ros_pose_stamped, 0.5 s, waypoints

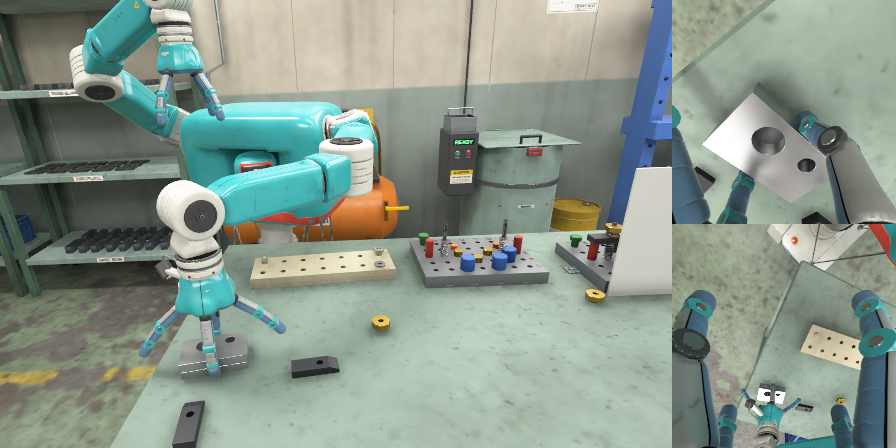R 352 39 322, 0 0 -100, 0 100 0, 126, tips 0 -73 123, 72 0 123, 0 72 123, -72 0 123. L 619 246 19, 0 0 -100, -84 -54 0, 51, tips 0 23 130, 95 0 109, 0 -41 129, -97 0 107. Base. Camera 1004 600 395, -87 -35 -36, -36 93 -4
right_pose: {position: {x: 0.3522, y: 0.0393, z: 0.3217}, orientation: {x: 0.000, y: -1.000, z: 0.000, w: 0.001}}
right_gripper: {position: 0.1261}
right_thumb: {thumb_x: 0.0000, thumb_y: -0.0725, thumb_z: 0.1232}
right_index: {index_x: 0.0724, index_y: 0.0000, index_z: 0.1233}
right_middle: {middle_x: 0.0000, middle_y: 0.0724, middle_z: 0.1233}
right_ring: {ring_x: -0.0724, ring_y: 0.0000, ring_z: 0.1233}
left_pose: {position: {x: 0.6194, y: 0.2463, z: 0.0195}, orientation: {x: -0.879, y: 0.477, z: 0.000, w: 0.000}}
left_gripper: {position: 0.0512}
left_thumb: {thumb_x: 0.0000, thumb_y: 0.0232, thumb_z: 0.1301}
left_index: {index_x: 0.0952, index_y: 0.0000, index_z: 0.1085}
left_middle: {middle_x: 0.0000, middle_y: -0.0414, middle_z: 0.1294}
left_ring: {ring_x: -0.0970, ring_y: 0.0000, ring_z: 0.1072}
base: {forward: 0.0000, left: 0.0000, turn_left: 0.000}

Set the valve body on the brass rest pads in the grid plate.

right_pose: {position: {x: 0.3527, y: 0.0395, z: 0.3221}, orientation: {x: 0.000, y: -1.000, z: 0.000, w: 0.000}}
left_pose: {position: {x: 0.6201, y: 0.2476, z: 0.0280}, orientation: {x: -0.879, y: 0.477, z: 0.001, w: 0.000}}
left_gripper: {position: 0.0366}
left_thumb: {thumb_x: 0.0000, thumb_y: 0.0129, thumb_z: 0.1271}
left_index: {index_x: 0.0979, index_y: 0.0000, index_z: 0.1059}
left_middle: {middle_x: 0.0000, middle_y: -0.0248, middle_z: 0.1289}
left_ring: {ring_x: -0.0979, ring_y: 0.0000, ring_z: 0.1063}
